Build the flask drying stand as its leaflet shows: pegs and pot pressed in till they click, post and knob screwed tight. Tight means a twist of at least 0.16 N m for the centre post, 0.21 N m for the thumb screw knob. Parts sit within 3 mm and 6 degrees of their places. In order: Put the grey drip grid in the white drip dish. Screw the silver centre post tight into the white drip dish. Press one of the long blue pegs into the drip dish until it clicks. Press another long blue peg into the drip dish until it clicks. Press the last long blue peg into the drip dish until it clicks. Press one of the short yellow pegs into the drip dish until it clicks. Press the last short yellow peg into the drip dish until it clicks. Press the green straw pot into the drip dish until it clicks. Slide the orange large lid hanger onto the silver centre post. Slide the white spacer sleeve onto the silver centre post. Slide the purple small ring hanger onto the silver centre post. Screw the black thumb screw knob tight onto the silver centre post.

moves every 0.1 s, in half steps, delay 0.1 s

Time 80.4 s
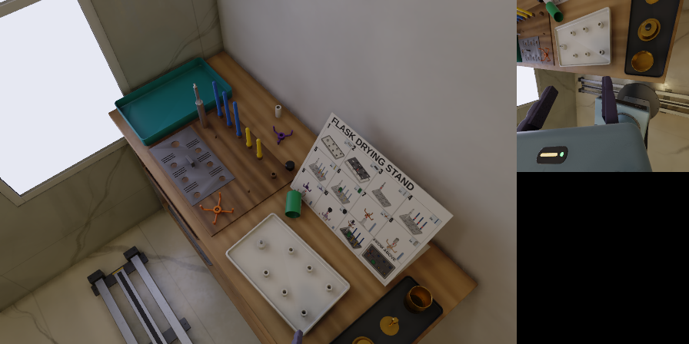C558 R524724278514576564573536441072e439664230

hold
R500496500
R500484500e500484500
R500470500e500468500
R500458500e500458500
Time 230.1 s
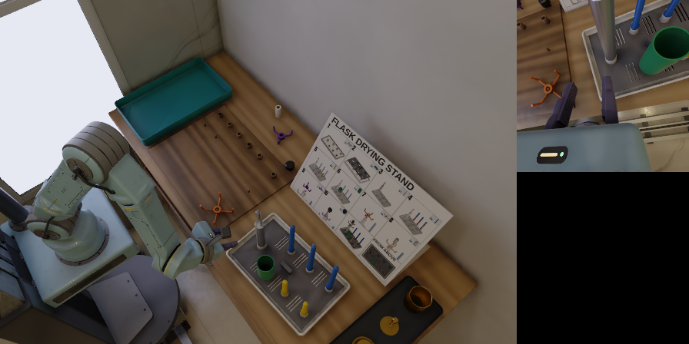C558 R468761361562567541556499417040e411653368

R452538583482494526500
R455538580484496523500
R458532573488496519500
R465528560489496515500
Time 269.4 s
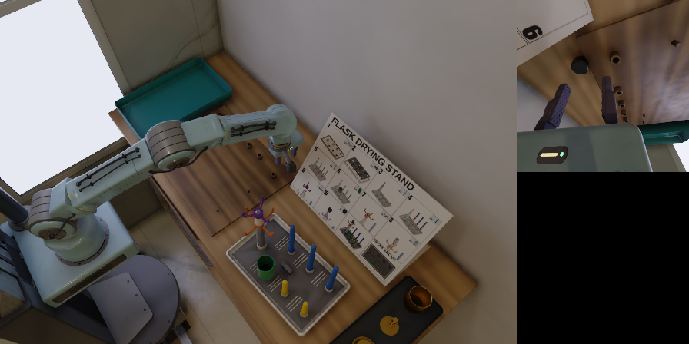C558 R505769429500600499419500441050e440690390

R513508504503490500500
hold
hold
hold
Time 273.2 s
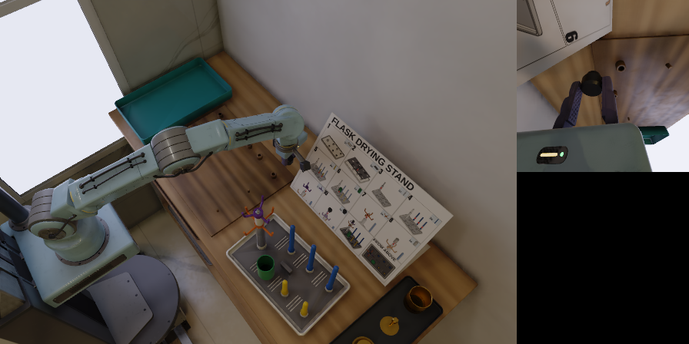C558 R508764425500600500431500428030e441691388

R472424432500512500500
R474422431499516501500
R474422431499520501500
R475420429500524500500
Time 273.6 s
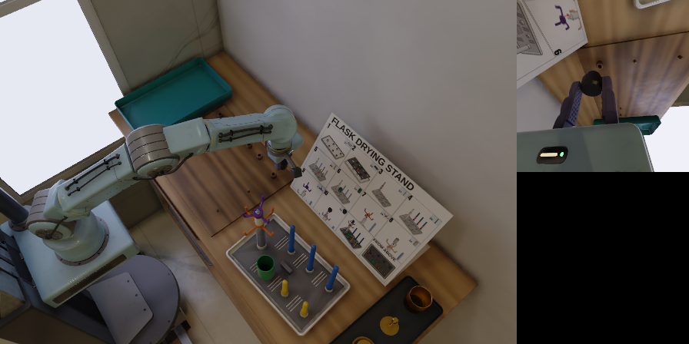C558 R502748410501600500424500436030e433676377

R474420428500524500500
R474422431499522501500
R475424432499522501500
R474424431500522500500
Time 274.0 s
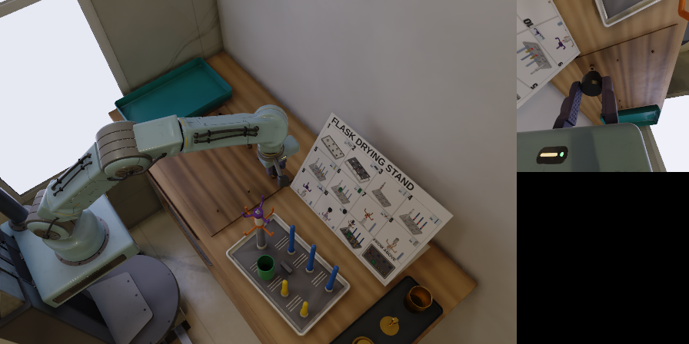C558 R497731395501600500413500450030e423663369

R472428426500522500500
R470442417500522500500
R467462411500518500500
R467482414500512500500
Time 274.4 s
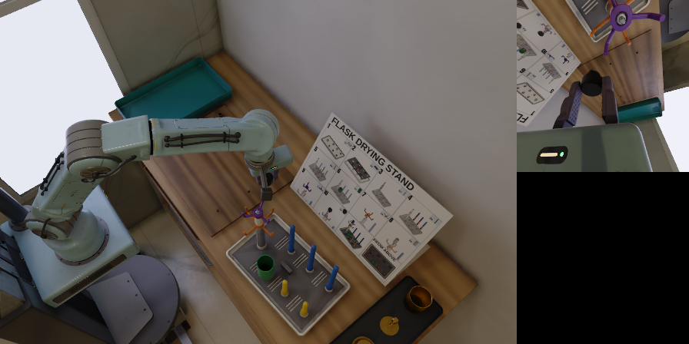C558 R490717377501600500406501465030e412654363

R474498428500508500500
R482504449
R488504468499502501500
R495502488
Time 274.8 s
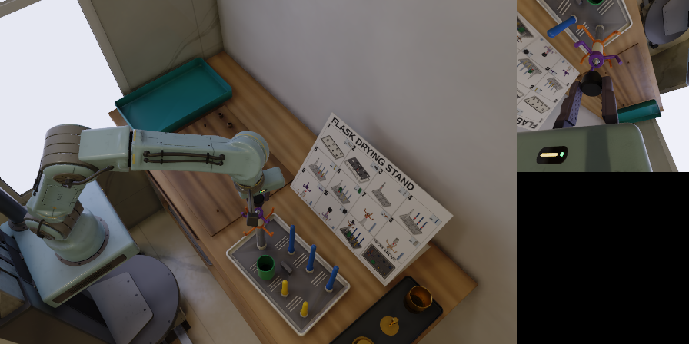C558 R484716363501600499405501470030e404650357

R500502497
R500500500
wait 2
R501508499501500501500
R503514497
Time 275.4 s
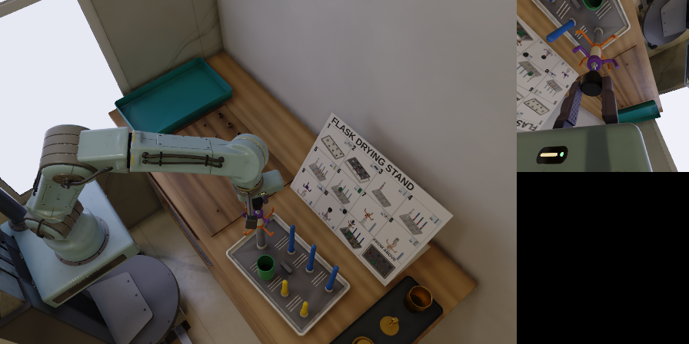C558 R484716362501600499405500470030e404650357

R503518497501500501500
R501516499
R500516500
R500516500
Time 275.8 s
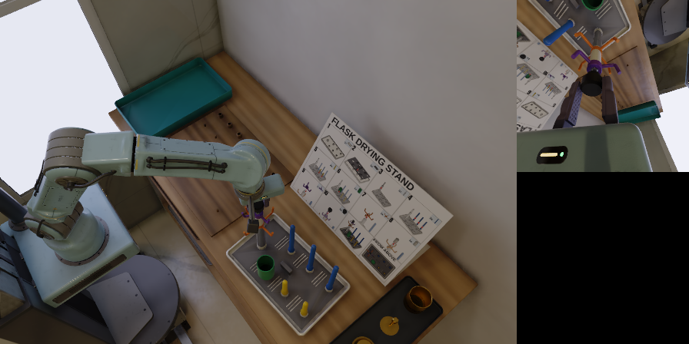C558 R485720362500600500405500470030e406651356

R500514500
R500512500
hold
hold
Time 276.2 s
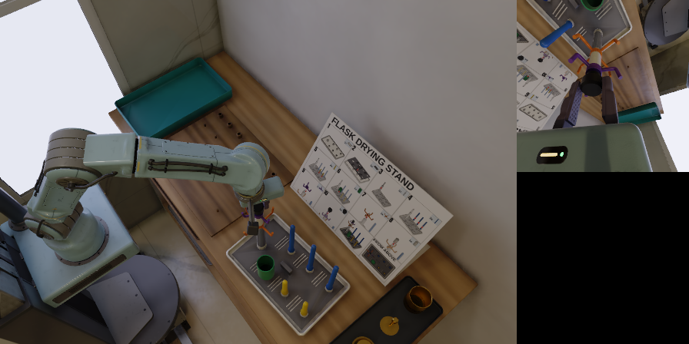C558 R485722362500600500405500470030e406651356

R500504503500522500500
R500504506500548500500
R500504508499574501500
R502504513499594501500e501500517
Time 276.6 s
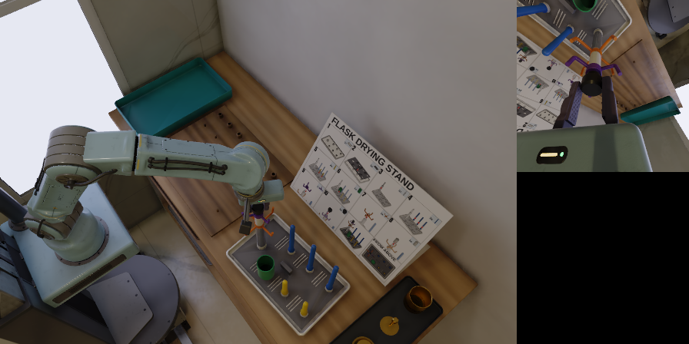C558 R484722363500600500400500493030e406651357

R505504512499602501500
R508504512501604501500
R512506511500606503500
R513506509500606503500
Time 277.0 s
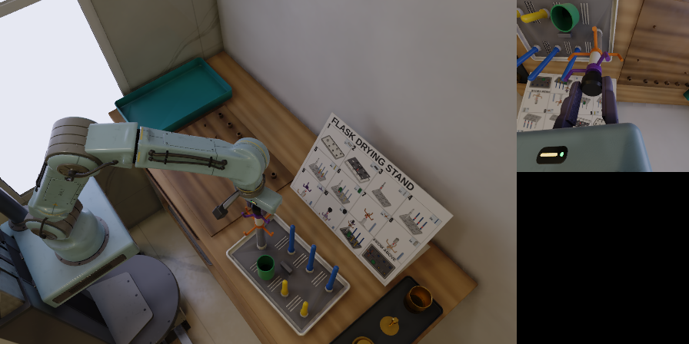C558 R485722366501600500423500564030e406650361

R516506506500604503500
R516506503500604503500
R518506500500604503500
R518506498500606503500
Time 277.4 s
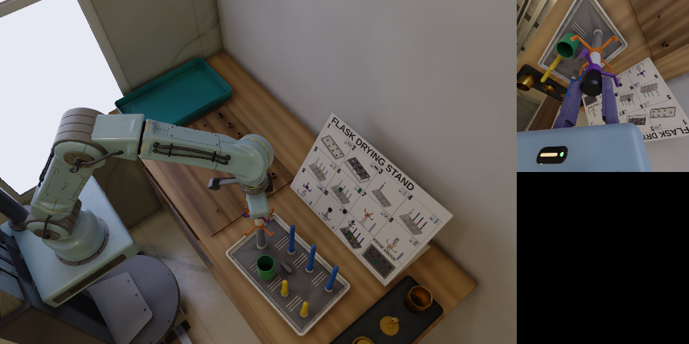C558 R487722367501600500491500600030e408651367

R517506493501606501500
R517506491501606501500
R515506489501604501500
R513506485501604501500
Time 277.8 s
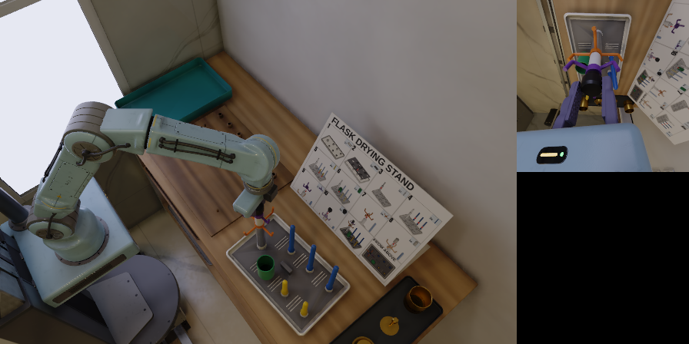C558 R490722367501600499564500577030e411653373

R512506484501604501500
R508506483500604500500
R505506483499604501500
R503506481499604501500
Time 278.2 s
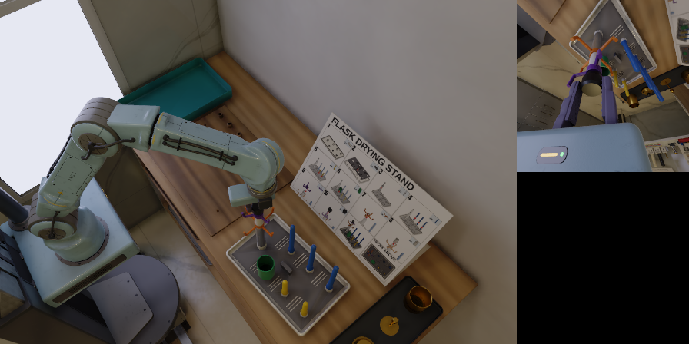C558 R492722364501600499600499500030e413655378

R498506482499604501500e506506514
R496506483499604501500
R492506485500604503500
R491506486500604503500
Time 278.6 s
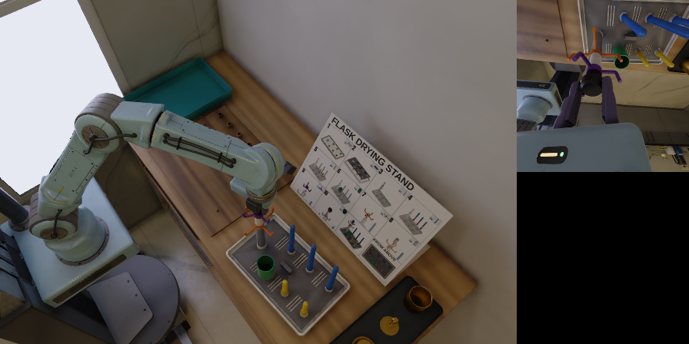C558 R491722361501600499577499437030e414656381

R488506489500604503500
R488506492500600503500
R491506495500578503500
R493506496501552501500
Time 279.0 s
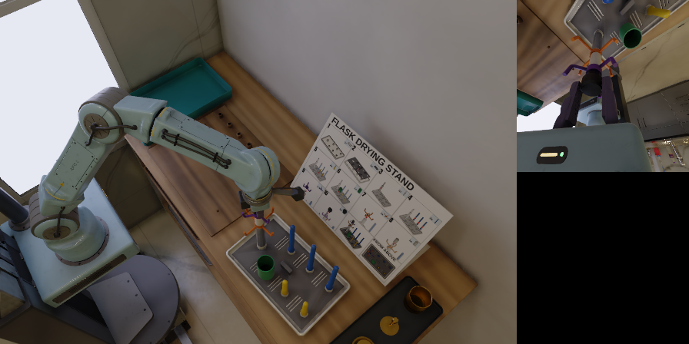C558 R489722360500600499510499401030e414657388

R496506499501528501500
R499506499
hold
hold
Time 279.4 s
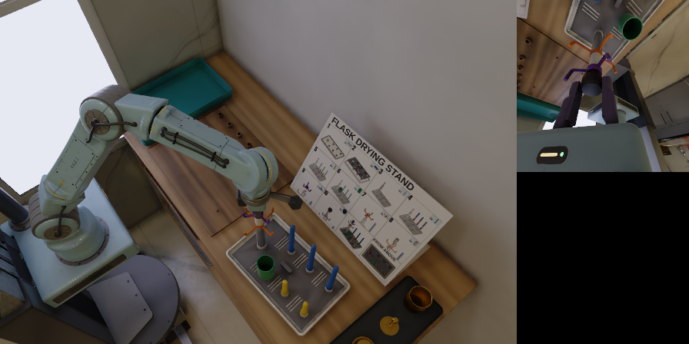C558 R488722360500600499498499400030e414658389

R500506497501502501515
R500506497501502501509
R500504500
hold
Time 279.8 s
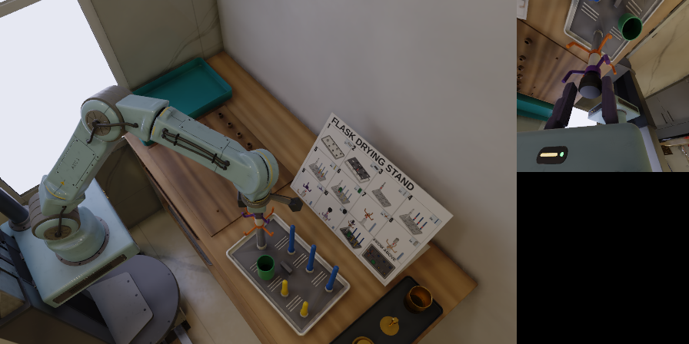C558 R488723359500600500497500400039e414658389

R503498500500486500500
R507498495500464500500
R508498497500438500500
R511500502500412500500
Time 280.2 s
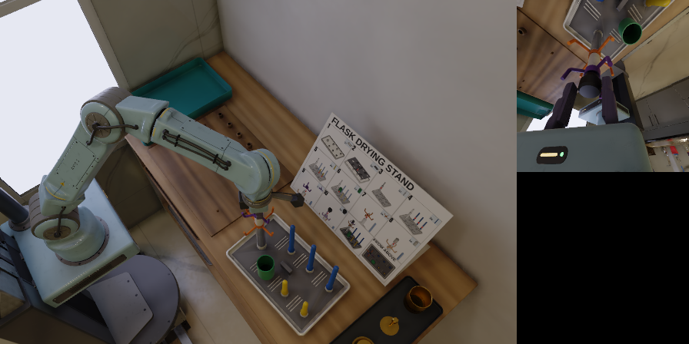C558 R489723359500600500516500401039e414658388

R515500508500396500500
R515500511501392499500
R511500512501392499500
R508500515500390500500
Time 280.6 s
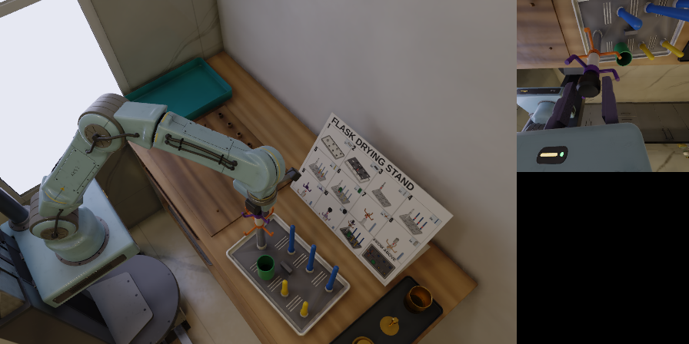C558 R492723361500600500586500450039e415657381

R505500515500392500500
R501500517501390499500
R497498516501390499500
R495500517500390500500
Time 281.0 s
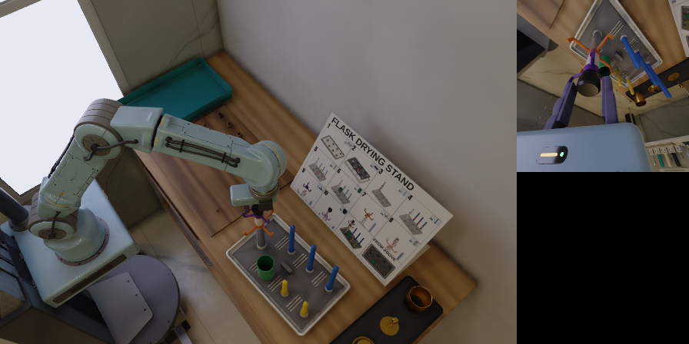C558 R493723364501600500598499519039e414656377

R492502515500390500500
R488500513501392499500
R485498511501390499500
R483500507500390500500
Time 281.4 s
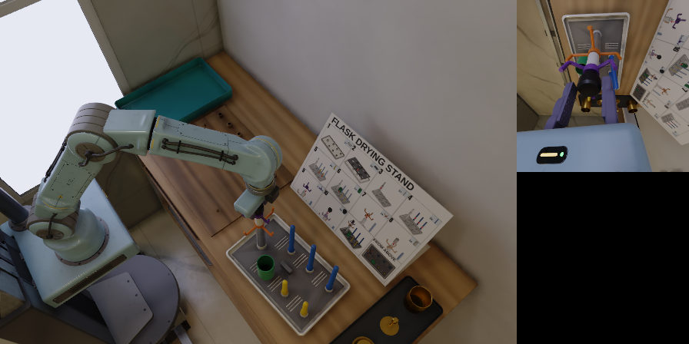C558 R490723367501600500543499590039e411653372

R485500502500390500500
R483498498501390499500
R483500495501392499500
R484502494501394499500
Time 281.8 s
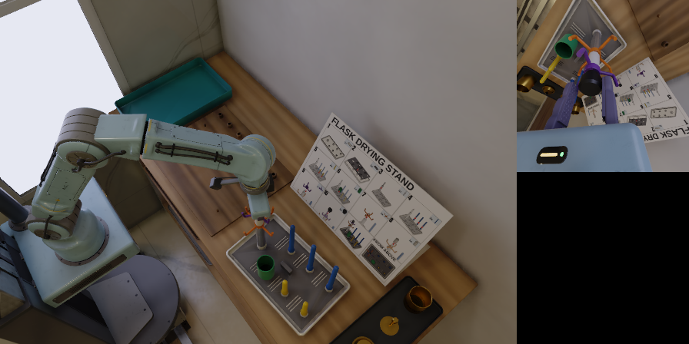C558 R487723367500600501463499593039e408651366

R487500491501394499500e488494468
R488498486501396499500e490496467
R491500486501396499500e491498471
R494500486499396499500e496500472
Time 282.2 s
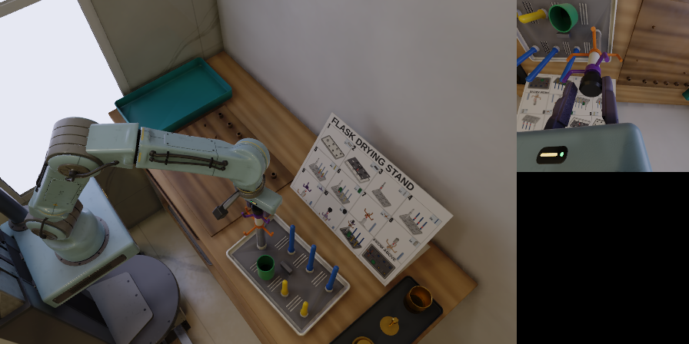C558 R484723365500600501412500547039e406650361

R498500485499396499500e499502472
R500500482501396499500e501506472
R505500483503396500500
R506500484500398500500
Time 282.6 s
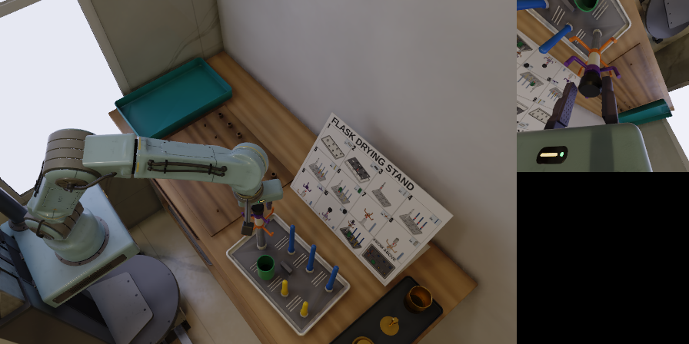C558 R484723362500600500404500471039e406651355

R509502487500400500500
R510500492501422499500
R510500498501446499461
R506500503500472500500
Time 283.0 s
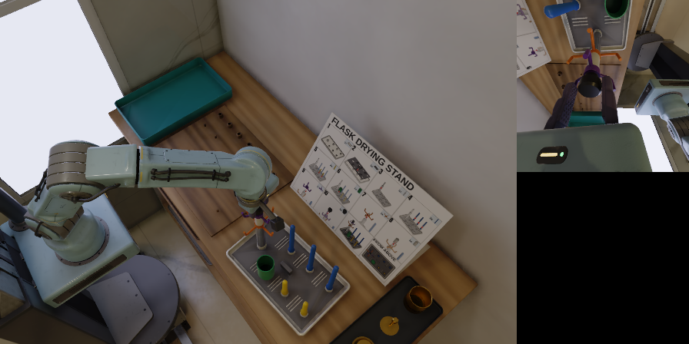C558 R486723360500600500441500419039e407653350

hold
hold
hold
hold
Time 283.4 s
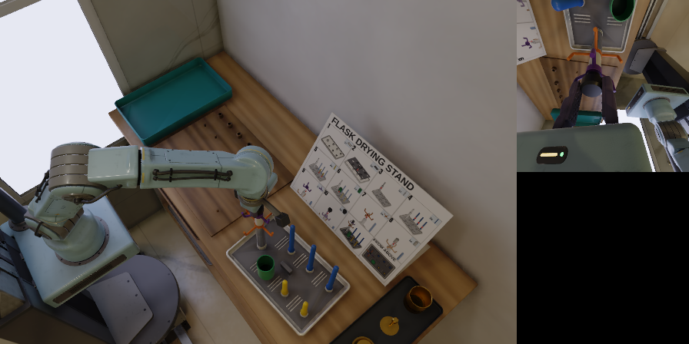C558 R486723360500600500448500415030e408654350

R499500499500504500500
R497500500500524500500
R494500503500548500500
R493500507499574501500
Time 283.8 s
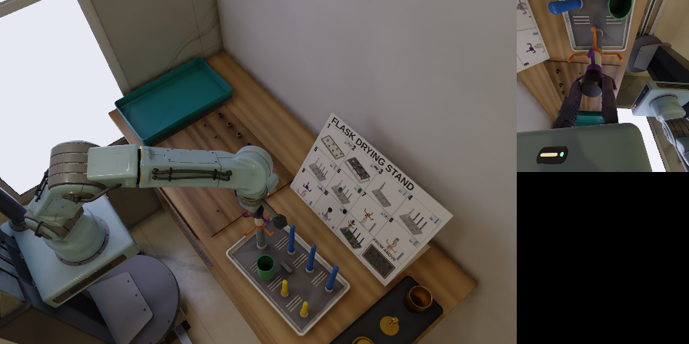C558 R486723360500600500433500425030e407653351

R493500510499594501500
R495502512499602501500
R496502513499604501500
R501502514499606501500
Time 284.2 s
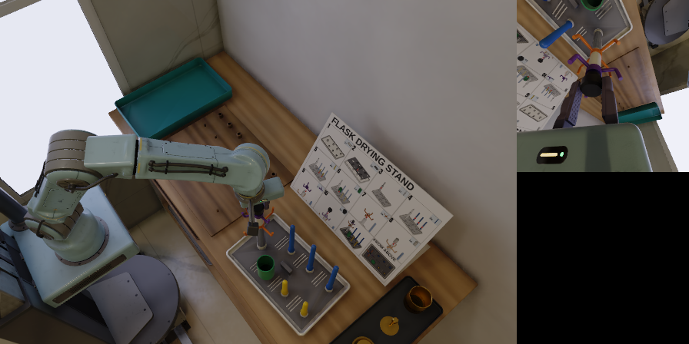C558 R485723362500600500402500480030e406651355

R504502514500606503500
R506502514500604503500
R511502512500604503500
R512502511500606503500
